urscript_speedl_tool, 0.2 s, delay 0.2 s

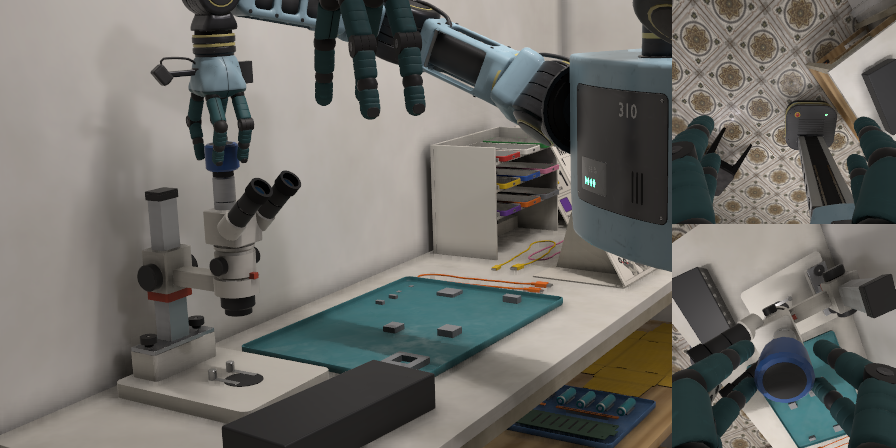R -172 207 1528, 0 100 0, -47 0 88, 48, tips 19 -32 131, 19 32 131, -19 32 131, -19 -32 131. L 21 82 913, 0 100 0, -28 0 96, 112, tips 19 66 131, 19 -66 131, -19 -66 131, -19 66 131. Base. Camera 567, -1 20 98, 100 5 0

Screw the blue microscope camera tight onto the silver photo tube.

speedl(in_tool([-0.001, 0.001, 0.001, 0.00, 0.01, -2.05]), a=5) # right
rq_move(145) # right
set_thumb([0.000, 0.000, 0.000]) # right
set_index([0.000, 0.000, 0.000]) # right
set_middle([0.000, 0.000, 0.000]) # right
set_ring([0.000, 0.000, 0.000]) # right
speedl(in_tool([0.000, 0.000, 0.000, 0.00, 0.00, 0.00]), a=5) # left
rq_move(0) # left
set_thumb([0.000, 0.000, 0.000]) # left
set_index([0.000, 0.000, 0.000]) # left
set_middle([0.000, 0.000, 0.000]) # left
set_ring([0.000, 0.000, 0.000]) # left
set_base([0.000, 0.000, 0.00])
